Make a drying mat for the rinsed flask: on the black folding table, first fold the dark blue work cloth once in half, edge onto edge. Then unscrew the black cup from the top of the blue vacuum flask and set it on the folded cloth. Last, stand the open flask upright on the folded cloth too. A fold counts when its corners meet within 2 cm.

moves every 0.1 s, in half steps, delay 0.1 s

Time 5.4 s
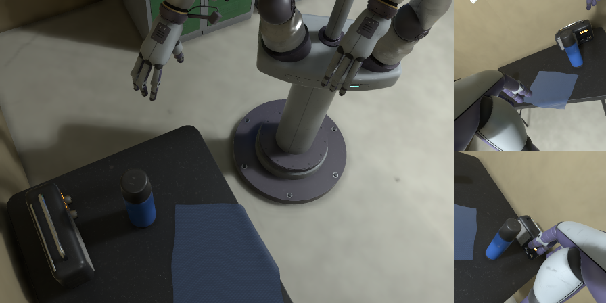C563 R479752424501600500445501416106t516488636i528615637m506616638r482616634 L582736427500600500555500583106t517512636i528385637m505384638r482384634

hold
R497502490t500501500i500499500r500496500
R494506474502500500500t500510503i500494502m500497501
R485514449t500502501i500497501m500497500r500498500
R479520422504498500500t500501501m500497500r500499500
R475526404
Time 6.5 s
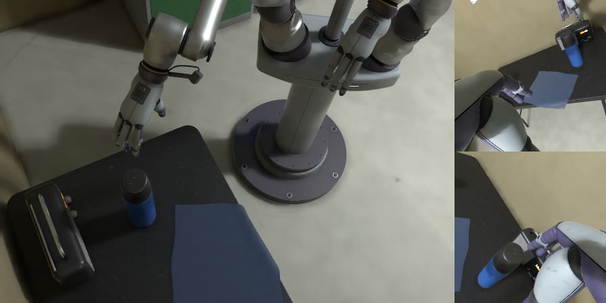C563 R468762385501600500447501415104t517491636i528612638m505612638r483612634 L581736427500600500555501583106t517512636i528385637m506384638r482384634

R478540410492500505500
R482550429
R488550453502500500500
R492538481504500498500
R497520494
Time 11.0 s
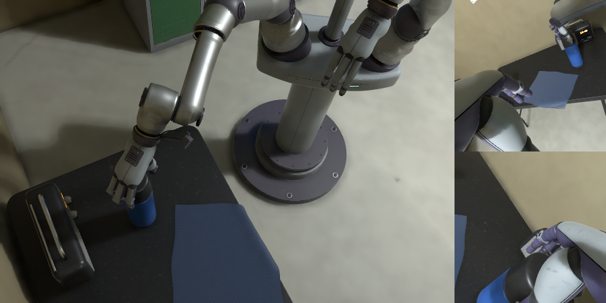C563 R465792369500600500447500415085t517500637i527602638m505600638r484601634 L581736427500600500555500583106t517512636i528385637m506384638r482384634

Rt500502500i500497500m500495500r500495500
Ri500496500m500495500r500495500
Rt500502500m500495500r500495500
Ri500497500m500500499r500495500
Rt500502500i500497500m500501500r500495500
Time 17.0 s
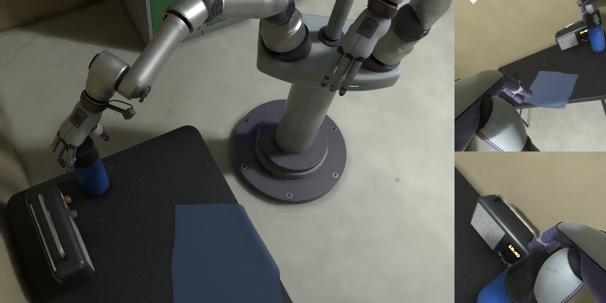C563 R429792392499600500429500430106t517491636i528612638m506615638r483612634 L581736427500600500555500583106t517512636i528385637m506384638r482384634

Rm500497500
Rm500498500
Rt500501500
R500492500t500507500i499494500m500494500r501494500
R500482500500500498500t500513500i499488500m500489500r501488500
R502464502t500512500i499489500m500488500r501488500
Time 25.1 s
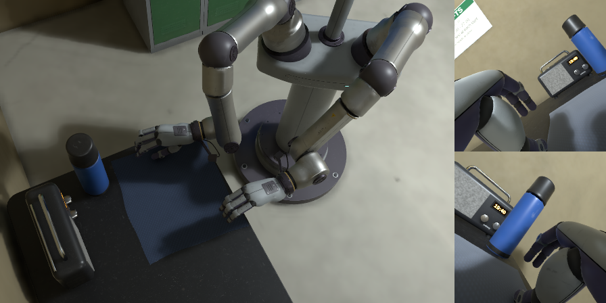C563 R462842417431571485430430486047t516521637i525583638m505584638r485585634 L523829370438571468563570532048t517481637i525417638m506416638r485415634

L500500500
hold
L498506496
L493512491
Rt497485501 L489526485
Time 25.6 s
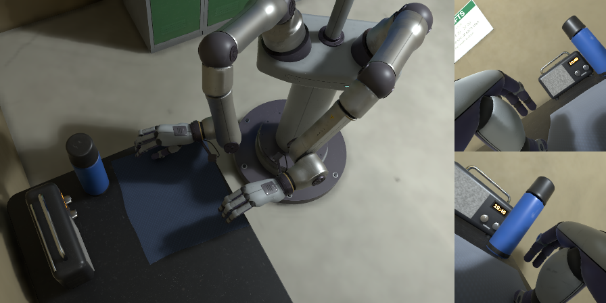C563 R462842417431571485431430486047t516520636i525583638m506584638r485585634 L522830370437571467563571532048t517481637i525417638m505416638r485415634

L484542481
Rt497484501 L488544483
L493536491
Rt498484500 L498522498
L500514500
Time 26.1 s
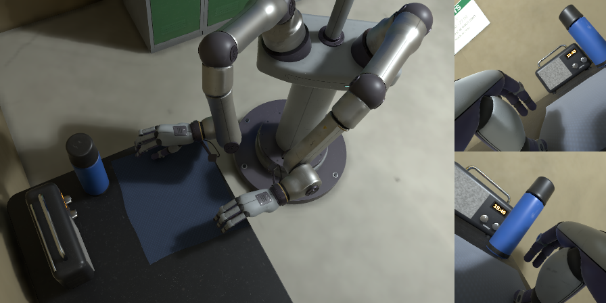C563 R462841417431571485431430486047t516520637i525583638m505584638r485585634 L520839366437571468563571532048t517481637i525417638m506416638r485415634

Rt498483500 L500510500
Rt498483499
hold
Lt499504500
hold
R500510502t497483500 L503504506t499505500
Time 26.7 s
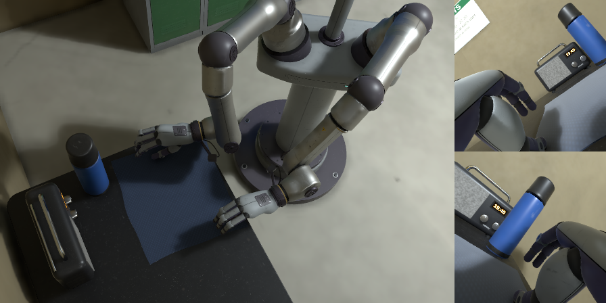C563 R462841417431571485431429486048t517520636i525583638m506584638r485585634 L520840366437570467563571532045t517478636i525417638m506416638r485415634

R503506506 L509502513t499506500
R505504508 L514500519
R505504510 L514500523t500506501
R505502510t498486500 L512496519
R503494508t498488500 L507490509t500505501
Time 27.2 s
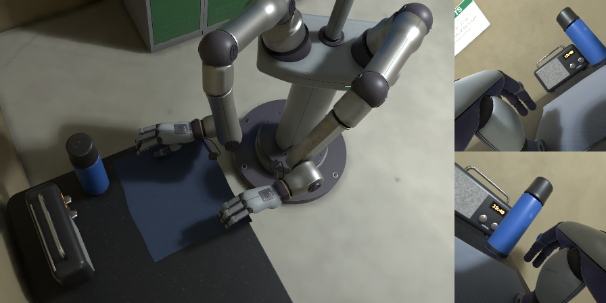C563 R463841419431571485431430485052t516515637i525583638m505584638r485585634 L523840370437570467563571532048t516481637i525417638m506416638r485415634

R511484509t499490500 L506480503t501504500
R528478516t499495500 L512472505t501500500
R546480524t501504501 L525474508t501497500
R559490531t502511501 L537490511
R568498536t502512500 L547500514t500497500
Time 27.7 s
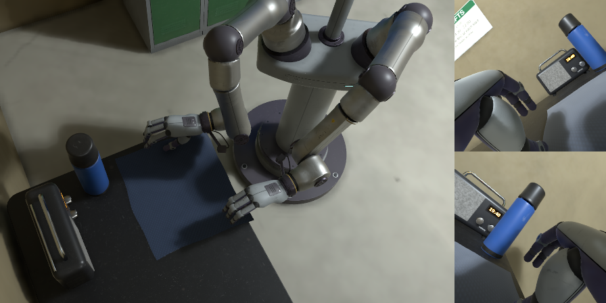C563 R473836424431571485431430485057t515511637i525583638m505584638r485585634 L528835372437571467563571532049t517482637i525417638m505416638r485415634

R568502536 L549502514
R570504536500500500500 L547506514
R568504536 L541514512
R568502536 L533526509
R568502536 L516536505
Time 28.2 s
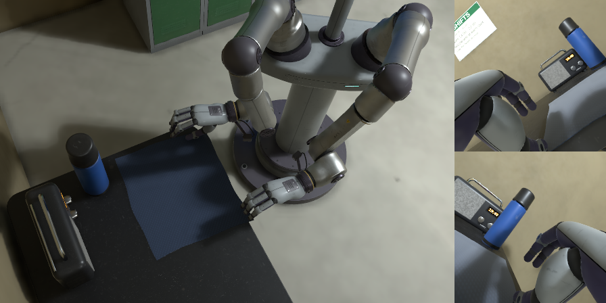C563 R491836434431571485431429485048t517519637i525583638m505584638r485585634 L540838376437570467563571532048t517481637i525417638m505416638r485415634

R568506536 L504544500
R570508536 L500544500
R555522527 L494536497
R532546517 L487528493
R509560505 L481516490
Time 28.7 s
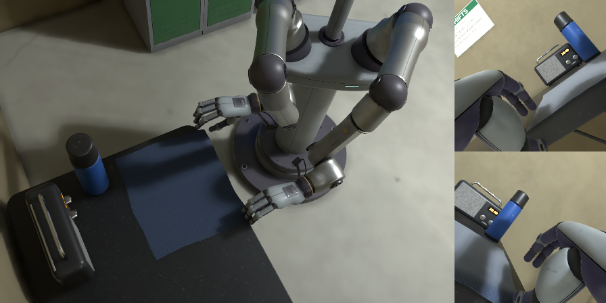C563 R506841442431570485431429485048t517519637i525583638m505584638r485585634 L539848375437571467563571532048t517481637i525417638m505416638r485415634

R496558496 L479506490
R483542491 L479502490
R475520486 L483500491
R472506484 L485500493
R475500488 L488500495
